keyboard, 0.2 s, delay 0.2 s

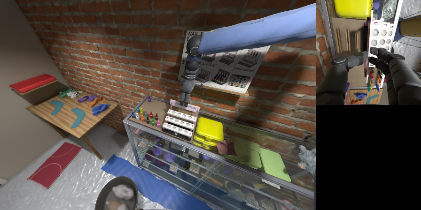R 183 461 562, -2 100 -8, -42 -8 -91, 0, tips 0 -11 175, 15 11 177, -15 11 177. Base. Head 0 40. Camera 1768, 0 65 76, 100 0 0

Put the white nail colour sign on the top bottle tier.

> z8 thumb 0 -4 0 index 0 4 0 middle 0 4 0
